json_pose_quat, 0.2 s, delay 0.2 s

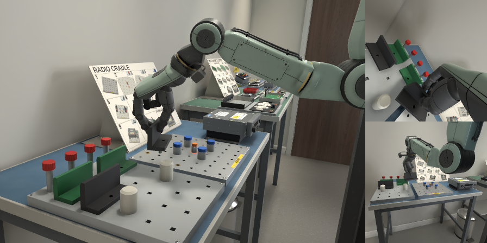R 470 -304 957, -14 -23 -96, 84 -54 0, 6, tips 20 43 148, 31 68 150, 7 68 150, -13 50 71. Base. Camera 737 384 1157, -44 -87 -24, -90 44 5
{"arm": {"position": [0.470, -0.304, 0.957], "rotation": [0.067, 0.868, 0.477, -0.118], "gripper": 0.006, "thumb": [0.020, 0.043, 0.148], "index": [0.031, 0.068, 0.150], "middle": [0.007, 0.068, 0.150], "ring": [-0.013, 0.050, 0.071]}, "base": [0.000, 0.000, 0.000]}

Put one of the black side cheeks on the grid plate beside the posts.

{"arm": {"position": [0.405, -0.339, 0.967], "rotation": [0.084, 0.776, 0.616, -0.107], "gripper": 0.000, "thumb": [0.022, 0.066, 0.139], "index": [0.029, 0.056, 0.145], "middle": [0.007, 0.056, 0.144], "ring": [-0.013, 0.051, 0.068]}}
